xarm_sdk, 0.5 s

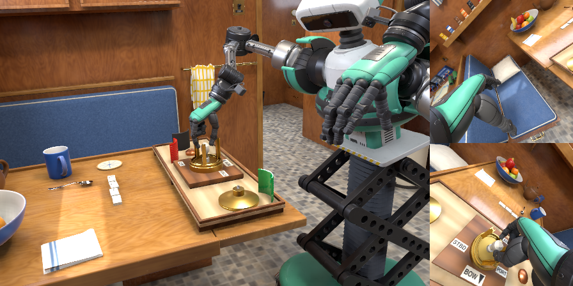R 495 -151 125, 0 -1 -100, 100 4 0, 16, tips 15 25 124, 15 70 126, 7 44 68, -10 41 61, -22 39 56. L 410 400 300, 0 0 -100, -100 0 0, 96, tips 15 12 123, 21 -106 124, 4 -106 125, -13 -107 122, -28 -104 102. Base. Camera 807 832 471, -31 -89 -32, -94 35 -5
right.set_servo_cartesian([495.2, -151.0, 124.7, -179.8, 0.4, 92.5])
right.set_gripper_position(145)
right.move_thumb(14.7, 25.4, 124.0)
right.move_index(14.9, 69.6, 125.5)
right.move_middle(6.6, 43.9, 68.4)
right.move_ring(-9.9, 41.1, 60.7)
right.move_little(-21.9, 39.1, 55.5)
left.set_servo_cartesian([409.7, 400.0, 300.4, 180.0, -0.1, -90.0])
left.set_gripper_position(850)
left.move_thumb(15.1, 12.0, 123.1)
left.move_index(21.1, -105.7, 124.2)
left.move_middle(4.0, -106.2, 125.3)
left.move_ring(-12.5, -106.9, 121.5)
left.move_little(-28.1, -104.4, 102.2)
base.move(0.0, 0.0, 0.0)

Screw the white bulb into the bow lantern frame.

right.set_servo_cartesian([494.5, -152.5, 124.7, -179.9, 0.2, 142.1])
right.set_gripper_position(156)
right.move_thumb(14.6, 23.8, 124.1)
right.move_index(14.9, 69.3, 125.6)
right.move_middle(6.0, 43.6, 74.2)
right.move_ring(-9.8, 39.2, 65.4)
right.move_little(-21.3, 39.0, 59.1)
left.set_servo_cartesian([409.9, 399.9, 300.5, 180.0, 0.0, -89.9])
